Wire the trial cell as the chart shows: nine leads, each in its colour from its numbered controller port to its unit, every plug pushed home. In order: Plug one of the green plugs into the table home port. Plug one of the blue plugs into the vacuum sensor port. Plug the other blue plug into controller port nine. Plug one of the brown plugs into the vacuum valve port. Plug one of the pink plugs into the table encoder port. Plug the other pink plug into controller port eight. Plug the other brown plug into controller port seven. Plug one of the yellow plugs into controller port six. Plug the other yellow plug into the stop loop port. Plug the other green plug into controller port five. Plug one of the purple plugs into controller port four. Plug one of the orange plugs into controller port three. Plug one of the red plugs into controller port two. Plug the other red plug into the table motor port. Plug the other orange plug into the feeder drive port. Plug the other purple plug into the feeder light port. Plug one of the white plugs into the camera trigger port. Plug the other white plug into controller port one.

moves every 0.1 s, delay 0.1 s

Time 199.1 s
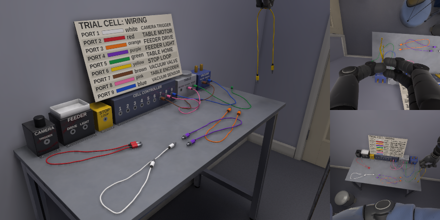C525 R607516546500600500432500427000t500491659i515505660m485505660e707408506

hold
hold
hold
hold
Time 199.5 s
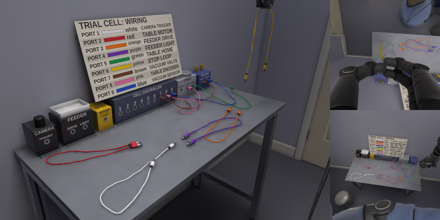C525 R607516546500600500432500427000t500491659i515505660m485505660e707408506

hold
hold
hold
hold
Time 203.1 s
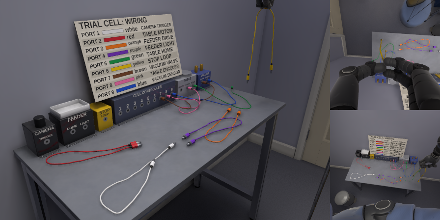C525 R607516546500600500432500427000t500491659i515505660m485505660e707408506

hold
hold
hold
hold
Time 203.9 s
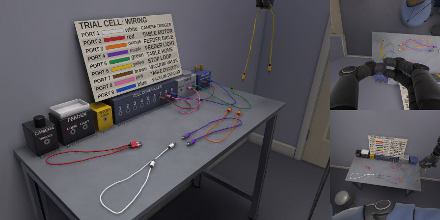C525 R607516546500600500432500427000t500491659i515505660m485505660e707408506

hold
hold
hold
hold
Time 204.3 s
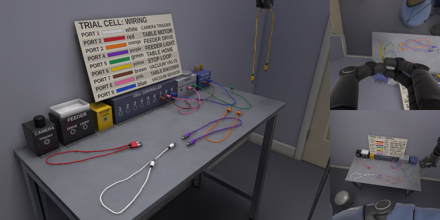C525 R607516546500600500432500427000t500491659i515505660m485505660e707408506

hold
hold
hold
hold
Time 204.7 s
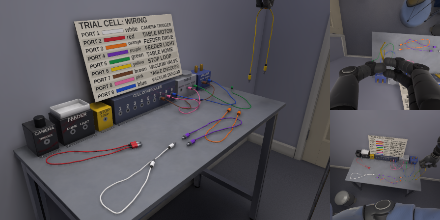C525 R607516546500600500432500427000t500491659i515505660m485505660e707408506

hold
hold
hold
hold
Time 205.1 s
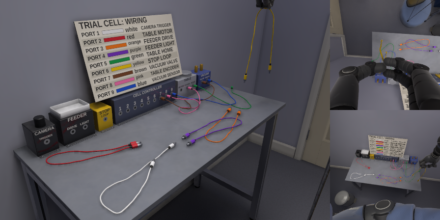C525 R607516546500600500432500427000t500491659i515505660m485505660e707408506

R498499497e496496500
R495499496e492490498
R491499494e488484497
R486499493e483480497
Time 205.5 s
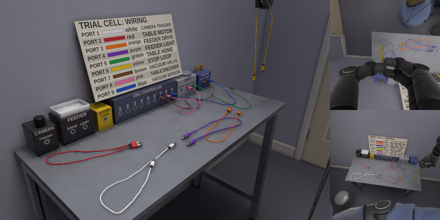C525 R604516545500600500432500427000t500491659i515505660m485505660e703404505

R481500490e480480499
R477501487e481491506
R472501486e482502514
R467502485e479507519
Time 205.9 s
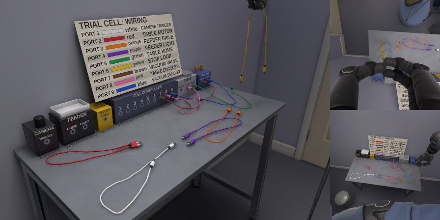C525 R594517540501600501432501427000t500491659i515505660m485505660e694398507

R462503481
R458503478
R457504477
R457504476
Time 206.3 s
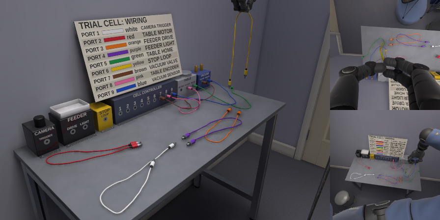C525 R576520532501600501432501427000t500491659i515505660m485505660e679400516

R458505475e462501515
R459506475e462498512
R460506475
R460507475
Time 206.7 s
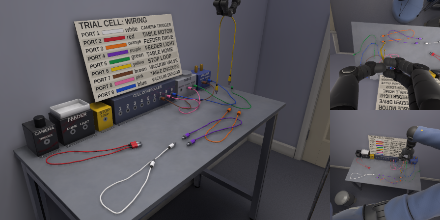C525 R558523522501600501432502427000t500491659i515505660m485505660e659397521

R461509474
R462512473
R463515473
R467517475e462509509
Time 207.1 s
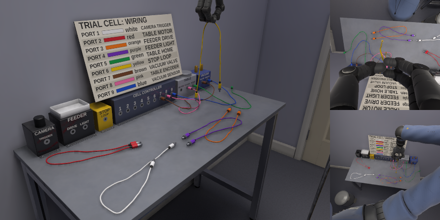C525 R541529510502600501432502427000t500491659i515505660m485505660e637394522

R472518478e467513510
R479517482e473510507
R483516484
R487513486
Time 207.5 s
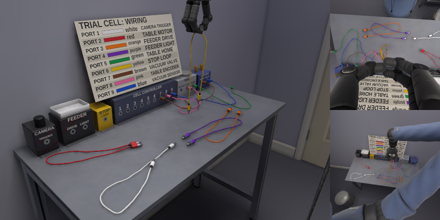C525 R530537502501600501432501427000t500491659i515505660m485505660e622396524

R490510489
R493507493
R496504495
R500504498
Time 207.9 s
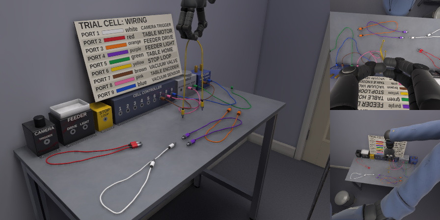C525 R526542499501600501432501427000t500491659i515505660m485505660e616397524

R503506501500499501500
R508513504
R513521508
R519527514
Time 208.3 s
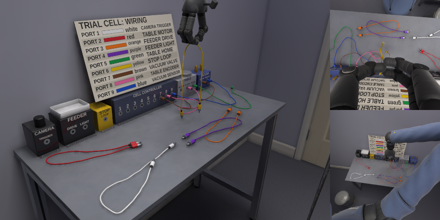C525 R529548502500600500433500426000t500491659i515505660m485505660e617401527

R525531520
R530533525
R533533527
R532534526
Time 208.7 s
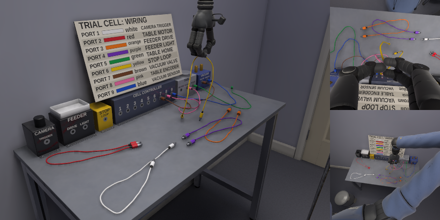C525 R541563512500600500433500426000t500491659i515505660m485505660e628413534

R530535525
R529536526
R528536526
R527536526
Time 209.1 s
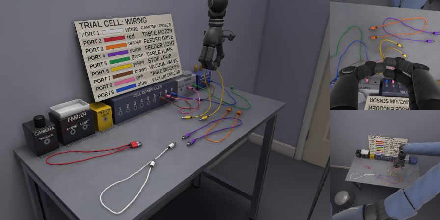C525 R554580524500600499433499426000t500491659i515505660m485505660e639426540

R527536526
R527537527
R527537528e514525506
R526536528e511523505
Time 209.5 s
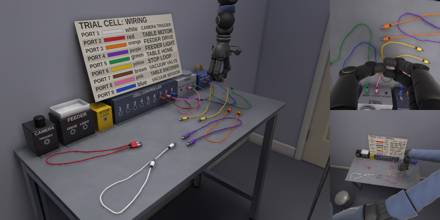C525 R566597537500600499433499426000t500491659i515505660m485505660e647438543

R524535529e512528506
R524535528
R523535528
R520531525
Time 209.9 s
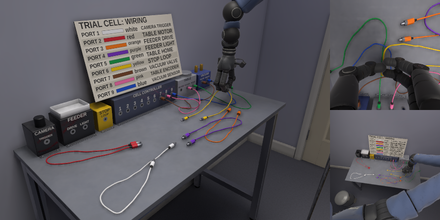C525 R575614550500600499433499426000t500491659i515506660m485505660e653449546

R516525520
R511517513
R506509508
R503503504e495504501
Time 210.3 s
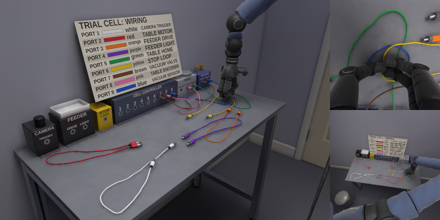C525 R580623558499600500433499426000t500491659i515505660m485505660e655455546

R502500500501500499500e495502501
Re498503501
hold
hold
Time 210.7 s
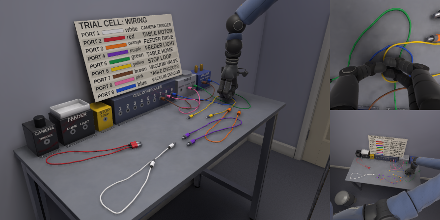C525 R581623558500600500433501426000t500491659i515505660m485505660e654455546

hold
hold
hold
R500498500
hold
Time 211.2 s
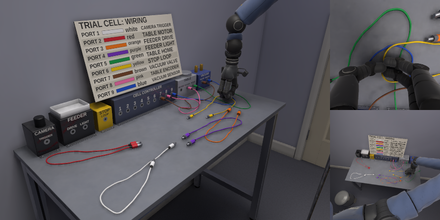C525 R581623558500600501433501426000t500491659i515505660m485505660e653455547

R501498499
hold
Rt500505496
R501497499t500499498i500502499m500501499
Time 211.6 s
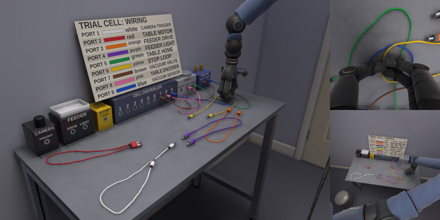C525 R581623558500600501433501426000t500491659i515505660m485505660e653455547

Rt500491500i500510500m500510500
Rt500487500i500515500m500515500
R500497499
R500496498
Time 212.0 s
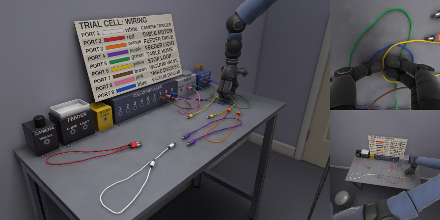C525 R581623558500600501433501426015t500480658i515518660m485517660e653455546

R499494497
R499492497
R499490497
R500489498
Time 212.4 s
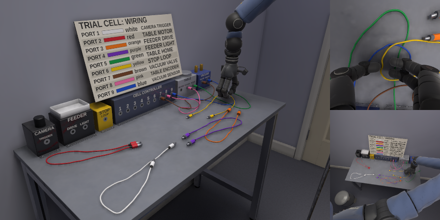C525 R580620557500600501433501426020t500478658i515520660m485520660e654453546

R502485501500501500500e498489498
R507478505500503500500e491471495
R513472511500506500500e494466493
R521473519500509500500e507473492
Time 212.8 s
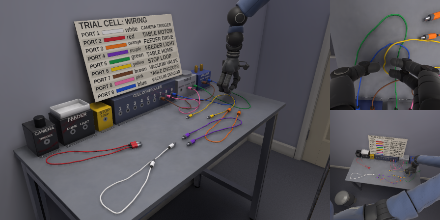C525 R583612560500600501429501430020t500478658i515520660m485520660e652441544

R527480526500511501500e514484493
R530491528499511501500e513493495
R527501526499509500500
R520507519500506499500
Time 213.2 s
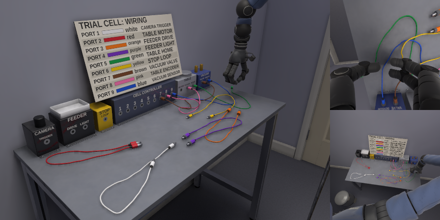C525 R594608572499600499419499441020t500478658i515520660m485520660e657436541

R512507512501503500500
R506505504
R503502501
hold
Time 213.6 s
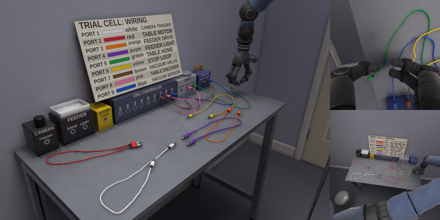C525 R598611576499600500417499444020t500478658i515520660m485520660e659438541

hold
hold
Re504510502
Re511515502
Re515518502
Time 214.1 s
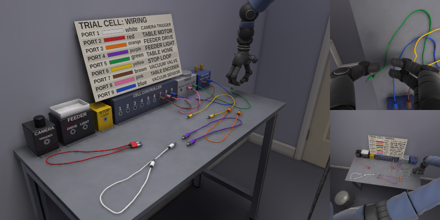C525 R598611576500600500417500444020t500478658i515520660m485520660e661440541

R501498498e515520502
Re515519501
Re514520501
Re513519501
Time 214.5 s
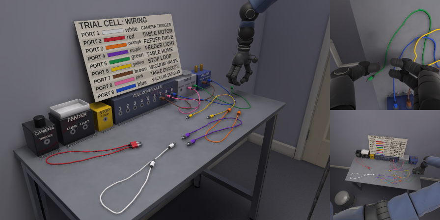C525 R598611576499600500417499444020t500478658i515520660m485520660e668445541

Re512519501
Re511519501
Re509518501
Re508518501
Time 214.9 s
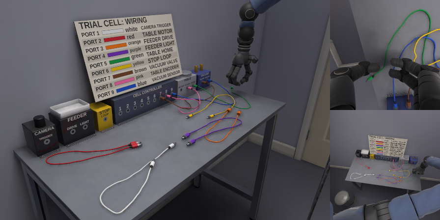C525 R598611576499600500417500444020t500478658i515520660m485520660e672450541

Re507517501
R501498499e507518501
Re508517500
hold
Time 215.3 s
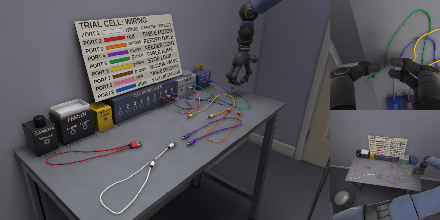C525 R598611576499600500417500444020t500478658i515520660m485520660e676455541

Re504514501
Re505515501
R500498499500501500500e504517501
Re506517500
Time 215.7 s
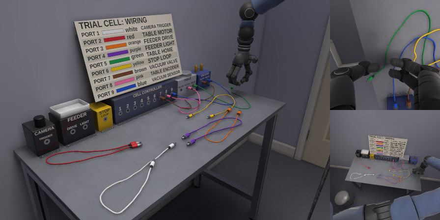C525 R598611576499600500417500444020t500478658i515520660m485520660e679458540

hold
Re501510501
Re504512500
hold
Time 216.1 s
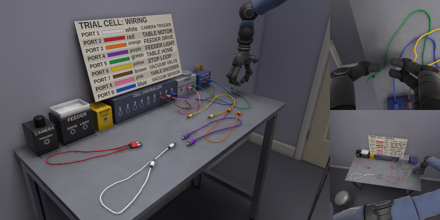C525 R598611576500600500417500444020t500478658i515520660m485520660e681462540

R501499498e503511500
Re503512500
hold
Re500509501
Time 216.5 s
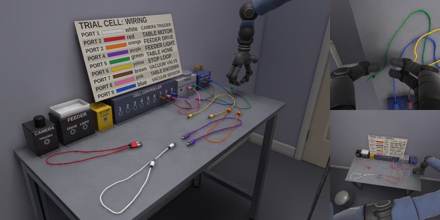C525 R598611576499600500417500444020t500478658i515520660m485520660e682464540

hold
Re500509501
hold
Re502511500
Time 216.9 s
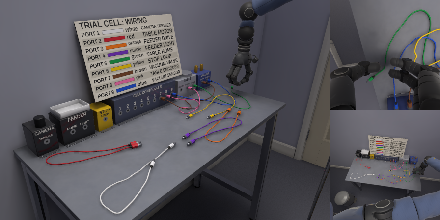C525 R598611576500600500417500444020t500478658i515520660m485520660e683466540

R501499498
hold
Re499507501
hold
